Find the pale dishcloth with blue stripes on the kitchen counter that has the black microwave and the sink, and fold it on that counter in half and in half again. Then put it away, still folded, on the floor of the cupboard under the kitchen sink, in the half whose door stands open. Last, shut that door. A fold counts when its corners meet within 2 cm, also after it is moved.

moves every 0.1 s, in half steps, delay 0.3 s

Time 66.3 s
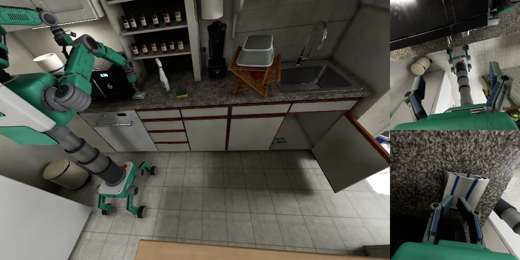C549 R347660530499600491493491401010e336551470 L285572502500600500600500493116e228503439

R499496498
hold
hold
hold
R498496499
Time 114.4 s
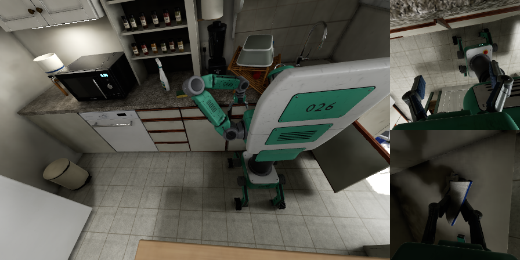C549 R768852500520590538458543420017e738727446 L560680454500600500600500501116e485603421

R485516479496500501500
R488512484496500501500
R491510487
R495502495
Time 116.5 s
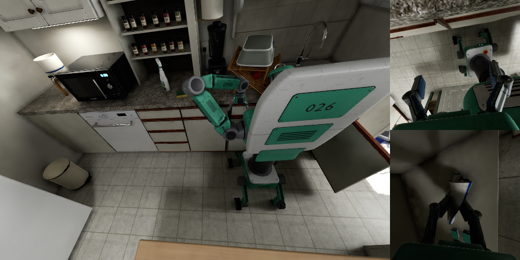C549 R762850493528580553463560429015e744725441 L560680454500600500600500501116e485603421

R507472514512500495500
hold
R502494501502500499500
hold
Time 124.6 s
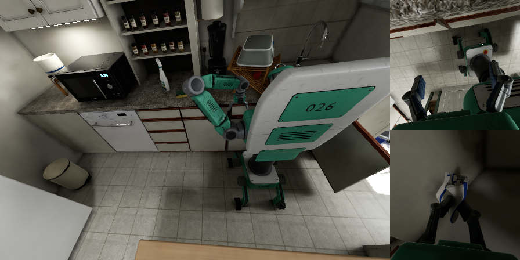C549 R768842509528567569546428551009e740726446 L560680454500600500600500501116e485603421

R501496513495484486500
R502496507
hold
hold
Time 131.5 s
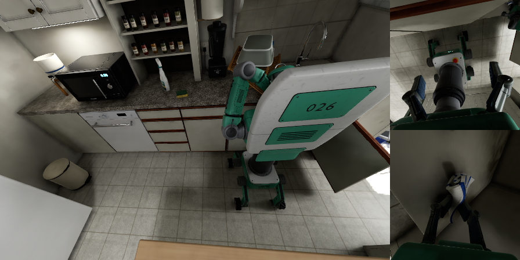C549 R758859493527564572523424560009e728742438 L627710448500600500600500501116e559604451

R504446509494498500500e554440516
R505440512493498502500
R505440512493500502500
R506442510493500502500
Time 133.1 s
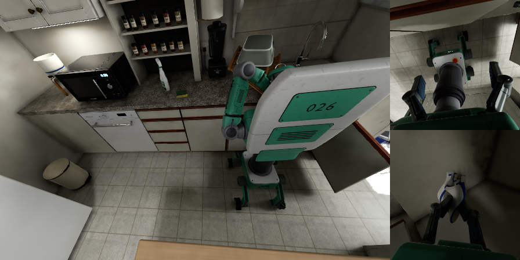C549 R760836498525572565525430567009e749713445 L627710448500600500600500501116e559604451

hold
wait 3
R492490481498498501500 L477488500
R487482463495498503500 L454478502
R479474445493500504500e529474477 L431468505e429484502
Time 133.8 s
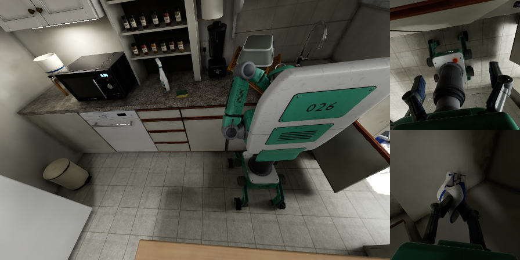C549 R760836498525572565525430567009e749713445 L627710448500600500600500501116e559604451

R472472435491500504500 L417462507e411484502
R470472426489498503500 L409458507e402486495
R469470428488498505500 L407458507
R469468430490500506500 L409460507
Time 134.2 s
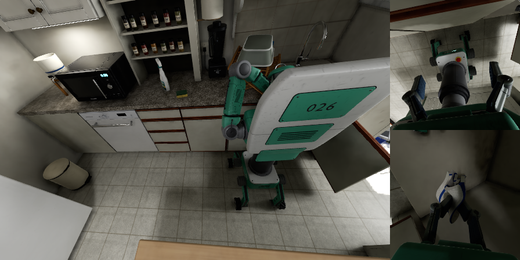C549 R758833491524574563526433569009e753709442 L619706448500600500600500501116e550602450

R469468430488498505500 L409458509
R466468431486498505500 L409458507e394508479
R466466433484498506500 L409458507e394514477
R464464433484496506500 L409458509e396518471
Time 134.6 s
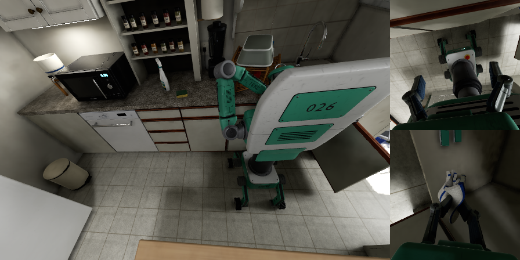C549 R751827476521579557528439574009e759702436 L600698450501600500600499501116e527599447

R461462434484496506500e521468460 L409458507e398522463
R461462434484496506500 L409460507e401530460
R463462435482496506500 L411460508e407536459
R463462435482498506500 L426464506e422542475
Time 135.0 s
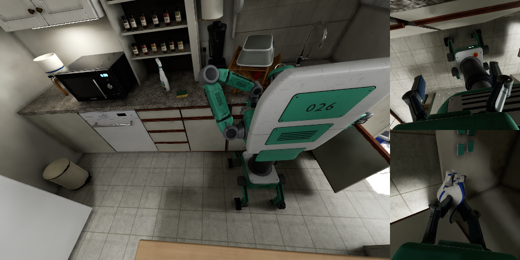C549 R744821461517585549529448580009e763695430 L581689452501600500600499501116e503601441

R463464437484498506500 L443472504e442542491
R469470446486498505500 L468484504e471526501
R477478461489498503500
R487488478493498502500
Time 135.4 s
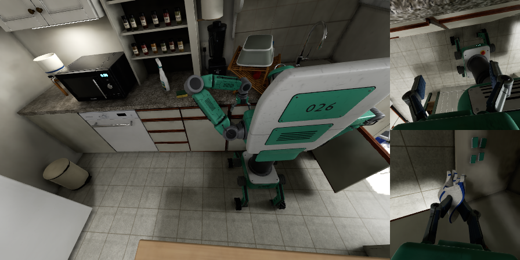C549 R737814449513590541528457586009e768688421 L565682454501600500600499501116e483610433

hold
hold
hold
hold
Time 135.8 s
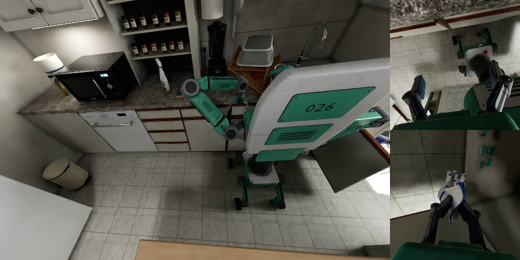C549 R731809439510594533528466590009e769686414 L560680454500600500600500501116e479613433

hold
R501498498
hold
hold
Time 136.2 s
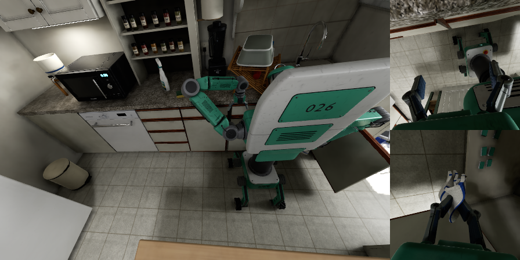C549 R731809439510594533528466590009e769686414 L560680454500600500600500501116e479613433

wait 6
B500502500
B500505500
B499509500
B499513499
B499517499
B498522499
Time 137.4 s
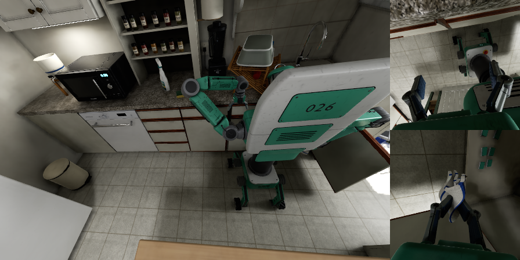C549 R731809439510594533528466590009e768686414 L560680454500600500600500501116e478613433

B498526499
B498530499
B498533499
B497537499
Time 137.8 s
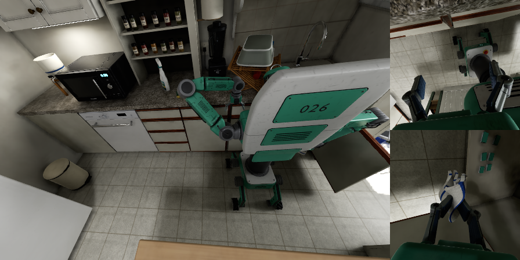C549 R724809438510594532528466590009e762686413 L552680454500600500600500501116e470613432

B497541498
B496544498
B496548498
B496551498
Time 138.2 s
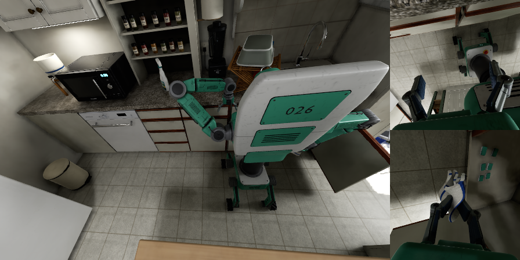C549 R710809437510594533529466590009e748686411 L538680453500600500600500500116e457613432

B496555498
B496558498
B496560498
B495562498
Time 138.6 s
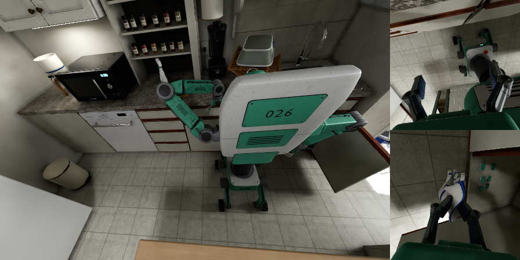C549 R690809434510594533529466589009e728686409 L519680452500600500600500500116e437613431

B495565498
B495568497
B495569497
B495571497
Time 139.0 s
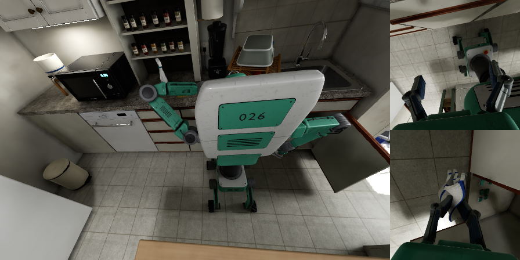C549 R665809432511594532530466589009e703686406 L494680450500600500600500499116e412613430

B495573498
B494574498
B494576497
B494577497
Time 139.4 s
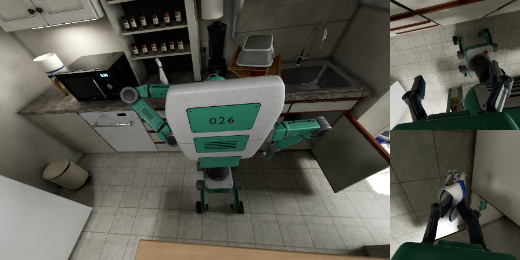C549 R636809429511594532530466589009e673686403 L465680449500600500600500498116e383613429

B495577497
B495577497
B495577497
R499498498499502502500 B494578497
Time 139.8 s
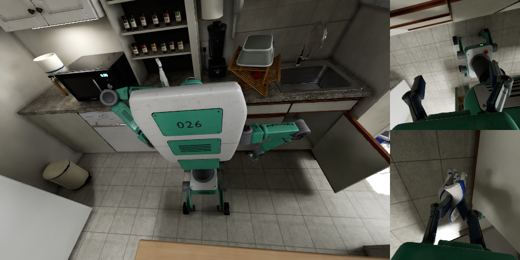C549 R604809426511594532531466589009e641686400 L433680447500600500600500498116e351613429

B494577497
B494576497
R500498500 B494576497
B494576497
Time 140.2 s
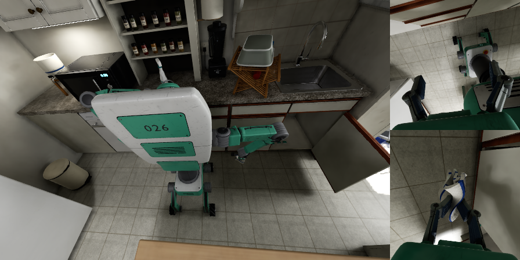C549 R571809424511594532532466588009e608686397 L401680447500600500600500497116e319613428

B495574498
B495573498
B495571497
B495569497
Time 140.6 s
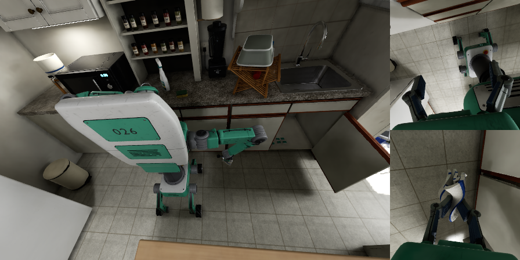C549 R539809421511594532533466588009e576686395 L369680446500600500600500496116e287613428

B495566498
B495564498
B495562497
B496560497
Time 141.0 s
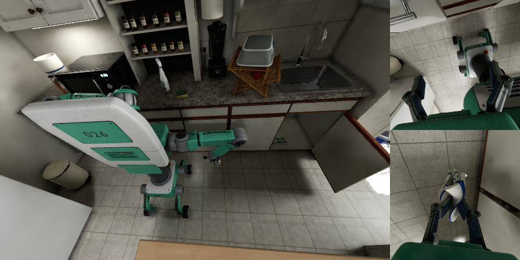C549 R509809420512594532534466588009e546686393 L339680445500600500600500495116e257613429

B496557498
B496554498
B496551498
B496548498
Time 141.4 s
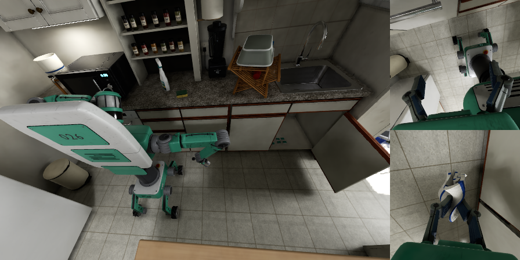C549 R483809418512594532534466588009e519686391 L312680445500600500600500494116e230613429

B497544499
B497540499
B497536499
B497533499
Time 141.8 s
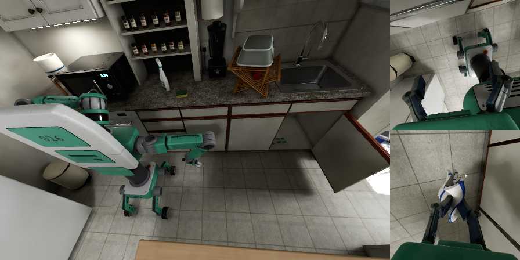C549 R461809417512594532535466587009e497686390 L291680445500600500600500494116e209613429

B498529499
B499525499
B499521499
B499517499
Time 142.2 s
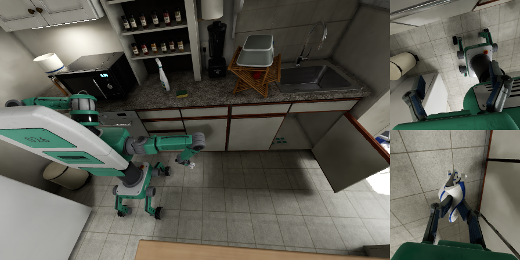C549 R445809417512594532535466587009e481686389 L275680445500600500600500493116e193613429

B499512499
B499508500
hold
hold
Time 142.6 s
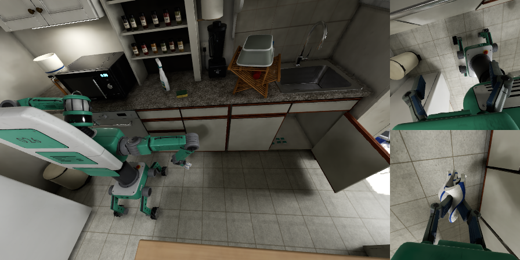C549 R435809416512594532535466587009e472686389 L265680445500600500600500493116e184613430

hold
hold
hold
hold
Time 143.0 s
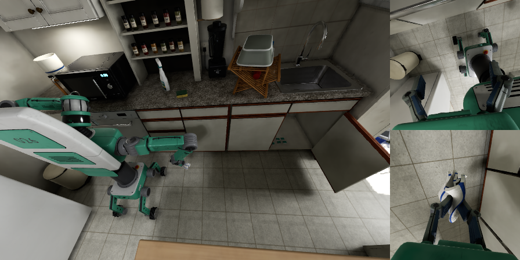C549 R433809416512594532535466587009e470686388 L263680445500600500600500493116e182613430

hold
hold
R498494499 L496496499
R498488499e500492500 L498490499e502492501
R501480498e499484502 L499482498e501482502
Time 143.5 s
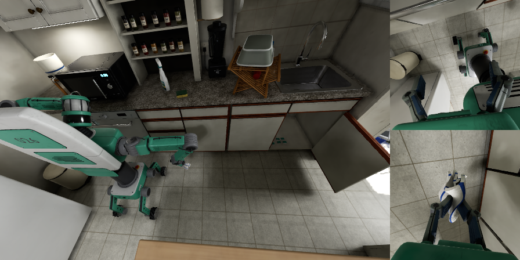C549 R434809416512594532535466587009e470686388 L264680445500600500600500493116e182613430

R500474500e499476504 L499476498e501474502
R500468500e499472504 L499470498e501470502
R498462499e499466504 L498462499e502464501
R499456498e501460498 L499456498e502458501
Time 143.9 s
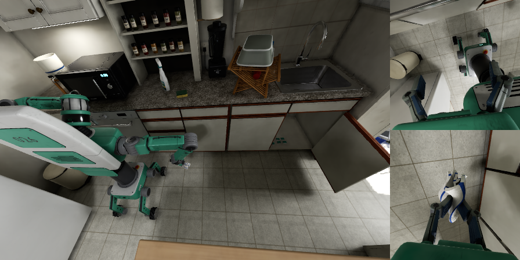C549 R434806416512594532535466587009e470684388 L264677445500600500600500493116e181611430

R498450499e500454492 L499452498e502456501
R500444500e503452482 L499446498e501456498
R500448500e501454490 L498450499e501458498
R498456499e500460500 L496458499e502460501
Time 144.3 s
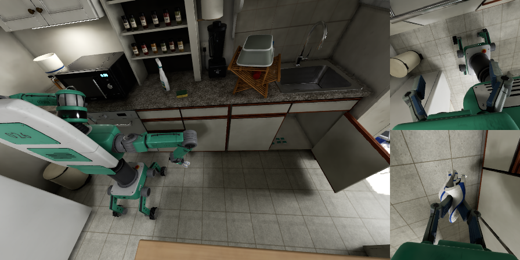C549 R434798416512594532536466587009e470677388 L264669445500600500600500493116e181604430

R498456499e500460500 L498458499e502458501
R499458498e499460502 L499458498e501458502
R501454498e500458500 L499454498e502456501
R500456500e499458504 L498458499e501458502
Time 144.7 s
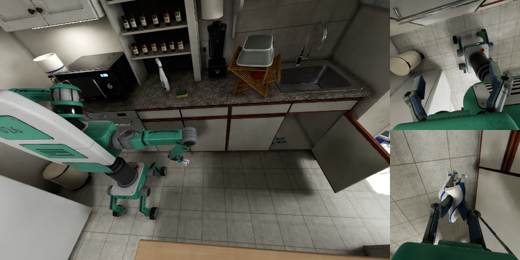C549 R434790416512594532535466587009e470667386 L264661445500600500600500493116e181595429

R498454499e500458500 L496456499e501458502
R499454498e500458500 L497454497e502456501
R498454499e499458504 L499456498e502456501
R498458499e500460506 L499460498e503458503
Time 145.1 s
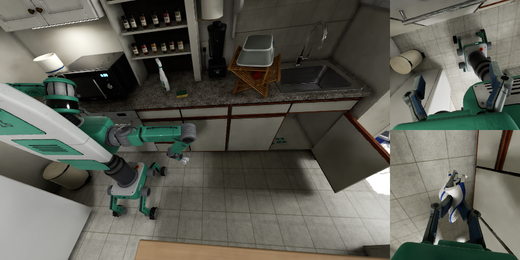C549 R434780416512594532535466587009e470658385 L264651445500600500600500493116e181586429

R500454500e500458500 L498456499e501458502
R501454498e500456500 L499454498e502456501
R498456499e499458502 L497456497e502458501
R498458499e499460504 L496458499e501458502
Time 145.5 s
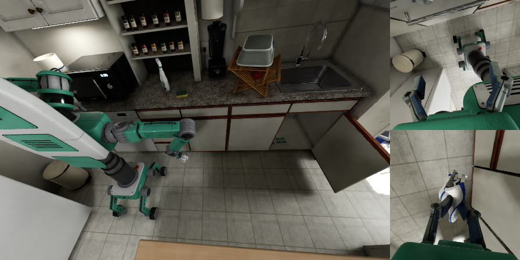C549 R434771416512594532535466587009e470649386 L264642445500600500600500493116e181577429

R498452499e500456500 L498456499e501456502
R499452498e499456502 L499456498e501456502
R499456498e499458504 L499456498e502456501
R500454500e501458498 L497454497e502458501
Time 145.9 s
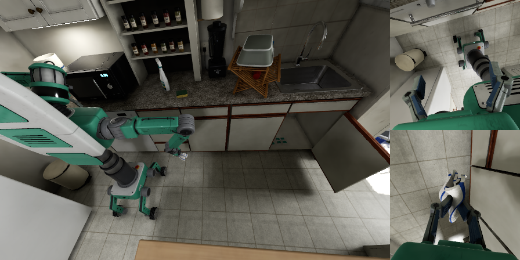C549 R434762416512594532535466587009e470640386 L264633445500600500600500493116e181568429

R498454499e501458498 L499454498e502458501
R499456498e500460500 L499458498e501458502
R499458498e498460506 L498460499e501458502
R500456500e499458502 L496456499e502458501
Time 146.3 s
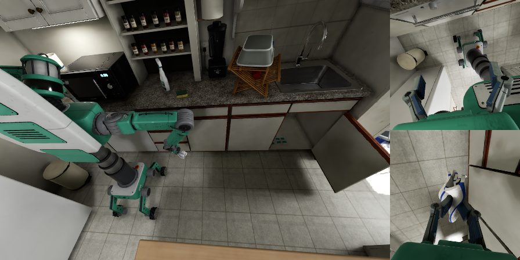C549 R434752416512594532535466587009e470631385 L264623445500600500600500493116e181559429

R498456499e499460502 L497458497e502458501
R498454499e500460500 L497456497e501458502
R498454499e499458502 L499456498e501456502
R498456499e499458504 L498456499e501456502
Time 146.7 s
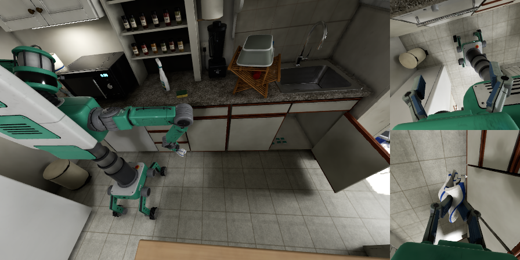C549 R434744416512594532535466587009e470622386 L264615445500600500600500493116e181550429

R499454498e499458502 L499456498e502456501
R499456498e500458500 L497456497e502458501
R498456499e500460500 L497456497e501458502
R499454498e499458502 L497456497e501456502
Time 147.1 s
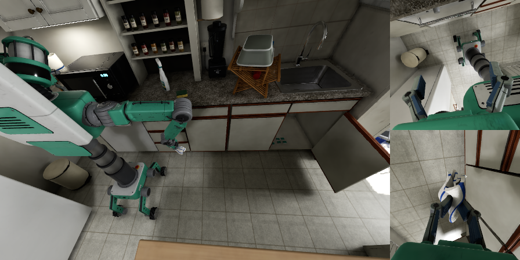C549 R434735416512594532535466587009e470613386 L264606445500600500600500493116e181541429

R499452498e500454500 L499454498e502454501
R498452499e500456500 L498454499e502456501
R498456499e499458502 L499456498e501458502
R498460499e500460508 L497460497e501458502
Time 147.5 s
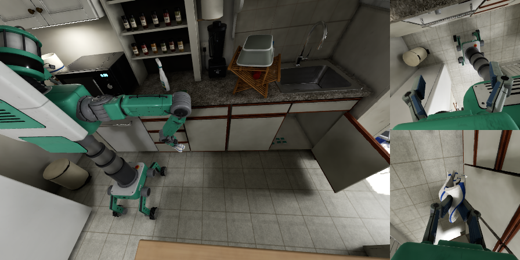C549 R434726416512594532535466587009e470604385 L264597445500600500600500493116e181532429

R499464498e497464518 L497466497e503458505
R499472498e497470520 L496474499e502466507
R498480499e499480512 L498480499e503478505
R499486498e499490502 L499488498e502488501
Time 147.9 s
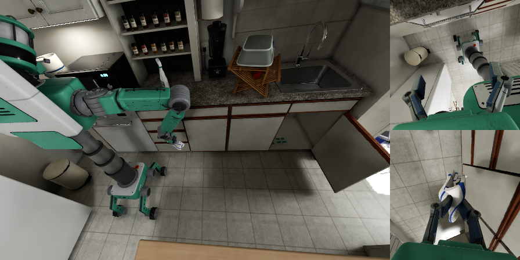C549 R434717416512594532536466587009e470595386 L264588445500600500600500493116e181523429

hold
hold
hold
L496496499
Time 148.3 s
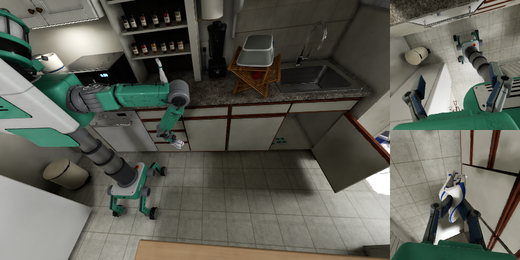C549 R434714416512594532535466587009e470591389 L264585445500600500600500493116e181518430

hold
hold
hold
hold
hold
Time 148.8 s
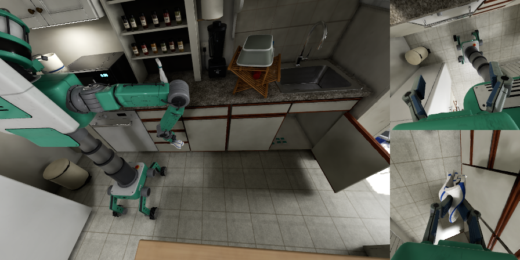C549 R434714416512594532535466587009e470591388 L264585445500600500600500493116e181518430

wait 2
R497496503
R483488518502500507500
R468478537507498514500
R449468559513498522500
R438464573516496527500
R434460580516496527500
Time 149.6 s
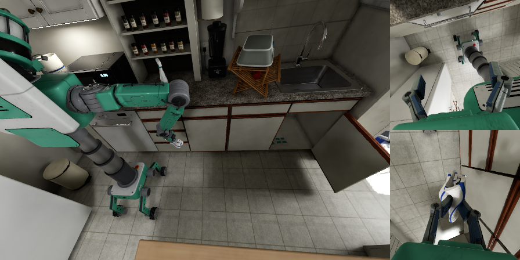C549 R432713419509594533536466587009e470590389 L264585445500600500600500493116e181518430

R433458584518496527500
R431456581517496529500
R430454579517496529500 L499498498501500498497
R428446570513492528500e498500514 L508500502498494493500
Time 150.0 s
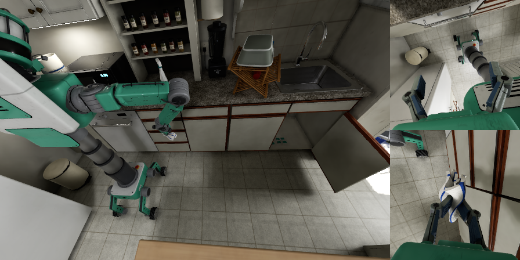C549 R419706435491590543540464584008e470589390 L264585445500600500600500493116e181518430

R426440561509488529500e498494516 L517506506495490488492
R428434556507486529500e498490516 L526510511490484481500
R426432555507486527500 L533512515490480475494
R425432551507486527500 L537514518489478470500
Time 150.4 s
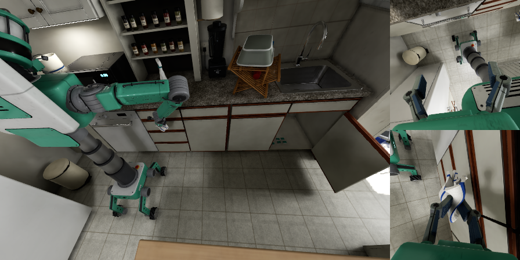C549 R404696451471581550543464583008e469589396 L265585446503600499600497496109e181518430

R424428546507484527500 L537514516489478470495
R424424538504480526500 L537514516489476470500
R424420530498476522500 L539514516489478472495
R426416522497474520500 L537514516489478472500e492528525
